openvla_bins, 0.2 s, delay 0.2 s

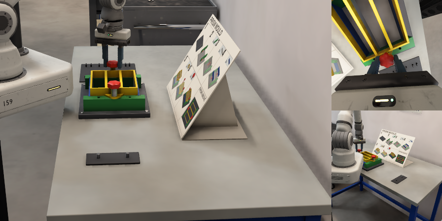R -179 -158 1873, -3 92 39, -97 -12 20, 39. Base. Camera 693, 2 -92 -39

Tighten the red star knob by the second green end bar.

128 128 128 128 127 127 120 128 128 128
